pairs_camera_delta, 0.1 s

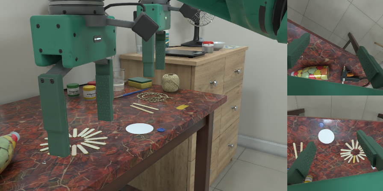R 26 -62 621, 1 96 27, -31 26 -92, 88. L -76 40 353, 1 96 27, -32 26 -91, 104. Camera 289, -1 -96 -27

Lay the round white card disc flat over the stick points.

R: position x=-15 y=+25 z=+35 rotation rx=+0.0 ry=-0.4 rz=-0.1 | L: position x=+0 y=+0 z=+0 rotation rx=+0.0 ry=+0.0 rz=-0.1
